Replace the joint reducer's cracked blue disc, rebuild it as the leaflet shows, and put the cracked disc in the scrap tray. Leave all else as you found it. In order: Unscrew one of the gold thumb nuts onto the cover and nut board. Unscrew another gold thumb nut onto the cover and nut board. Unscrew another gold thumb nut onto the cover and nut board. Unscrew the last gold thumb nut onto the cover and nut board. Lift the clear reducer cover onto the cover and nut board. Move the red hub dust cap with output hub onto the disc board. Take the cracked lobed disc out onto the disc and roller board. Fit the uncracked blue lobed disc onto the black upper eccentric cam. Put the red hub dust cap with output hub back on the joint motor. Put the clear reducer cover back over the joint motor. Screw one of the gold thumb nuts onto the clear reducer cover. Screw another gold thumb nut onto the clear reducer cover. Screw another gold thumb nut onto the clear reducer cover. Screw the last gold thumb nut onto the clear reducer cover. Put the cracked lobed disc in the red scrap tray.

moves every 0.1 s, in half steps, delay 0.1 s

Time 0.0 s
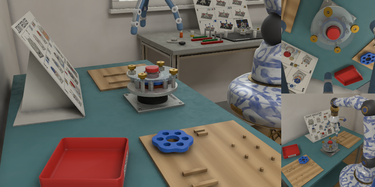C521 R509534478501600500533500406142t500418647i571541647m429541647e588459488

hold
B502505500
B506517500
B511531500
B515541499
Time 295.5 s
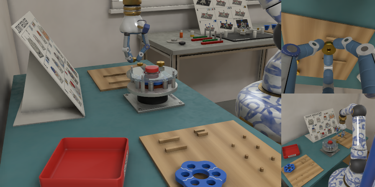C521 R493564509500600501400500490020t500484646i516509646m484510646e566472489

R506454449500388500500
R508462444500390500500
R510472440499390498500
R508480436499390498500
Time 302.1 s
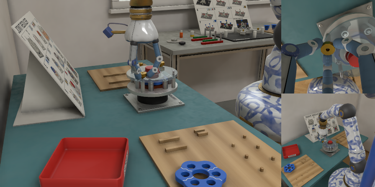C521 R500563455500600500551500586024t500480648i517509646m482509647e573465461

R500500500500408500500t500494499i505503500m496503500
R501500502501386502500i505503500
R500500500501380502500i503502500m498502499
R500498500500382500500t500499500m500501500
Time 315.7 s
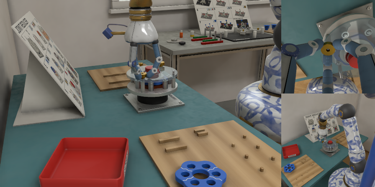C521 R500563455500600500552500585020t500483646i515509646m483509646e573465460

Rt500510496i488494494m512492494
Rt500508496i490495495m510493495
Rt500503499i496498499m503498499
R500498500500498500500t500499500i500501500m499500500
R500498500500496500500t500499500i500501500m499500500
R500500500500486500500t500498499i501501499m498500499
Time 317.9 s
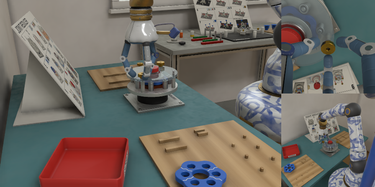C521 R500563455500600500440500420034t500475647i521512646m478513646e572465472

R500498500500380500500
R499500503501380502500
R500500500501380502500
R500500500502378499500
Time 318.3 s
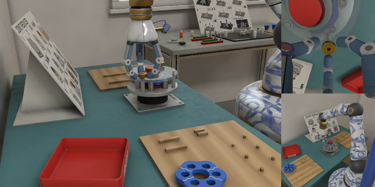C521 R500563455500600500525500403034t500475647i521512646m478513646e571466477

R500500500502380499500
R500500500500382500500
R500498500500382500500e493512535
R501500502500392500500
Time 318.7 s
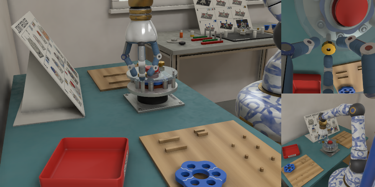C521 R500563455500600500592500460034t500475647i521512646m478513646e569468482

R501500502500432500500
R500500500498476501500
hold
R500500500500500500500
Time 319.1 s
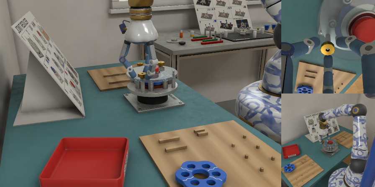C521 R500563455500600500599500511034t500475647i521512646m478513646e568470487

Rt500503500i498499500m502499500
Rt500505500i496498500m504498500
Rt500505500
Rt500505500i496498500m504498500
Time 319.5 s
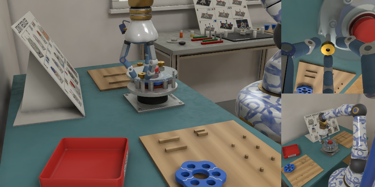C521 R500563455500600500599500511030t500478647i520512646m480512646e568470487

Rt500505500i496498500m504498500
Rt500499500i496498500m499500500
Rt500502499i499499499m501499499
Rt500506497i494496497m507495497
Rt500511496i490494495m512493495
hold
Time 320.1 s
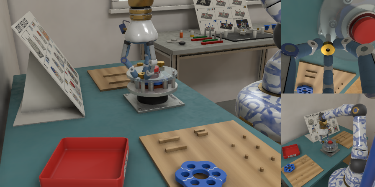C521 R500563455500600500599500511021t500482647i516509646m483510646e568470487

R500500500500508500500
R500500500500550500500m510493495
R500498500500594500500
R502498499500616500500i489496495m511491494
R500500500500620500500t500510495i487495493m512490493
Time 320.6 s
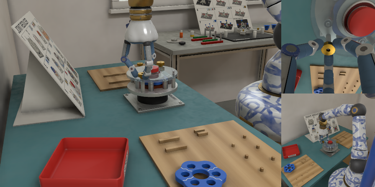C521 R500563455500600500597500475021t500483647i516508646m483511646e569469484

R500500500500622500500t500511495i486494493m514489493
R499498498500620500500i485494492m514489492
R499500498498620501500t500511495
R499500498498620501500i484494492
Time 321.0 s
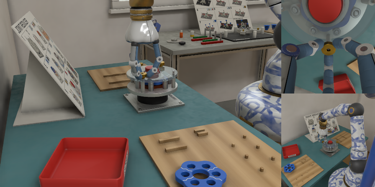C521 R500563455500600500542500409020t500483646i516508646m484511646e571466477

R499498498499622498500
R497498499499620498500
R497500499500620500500
R498500501500620500500
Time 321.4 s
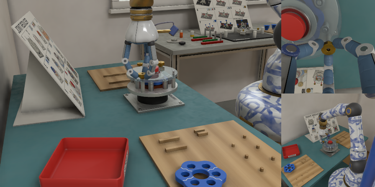C521 R500563455500600500454500411020t500483646i516508646m484510646e572465472

R498500501498622501500e503498489
R498500501498620501500
R498500501500622500500
R498500501500620500500i483495492
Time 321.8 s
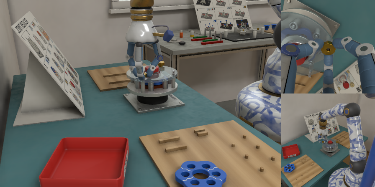C521 R500563454500600500402500480020t500483646i516508646m484510646e572465469

R498498501500620500500
R499498503500618500500
R499500503500620500500
R499500503498620501500
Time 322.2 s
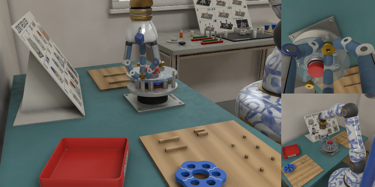C521 R500563454500600501423500564020t500482647i516509646m484510646e572465465

R499500503498622501500
R501500502500620500500
R501500502500622500500
R501500502500612500500
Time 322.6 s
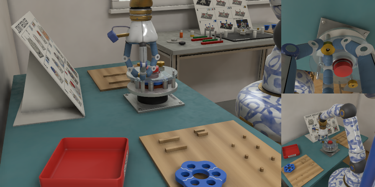C521 R500563454500600500502500600020t500482647i515509646m483510646e573465462

R501498502500570500500
R501498502500524500500
hold
hold
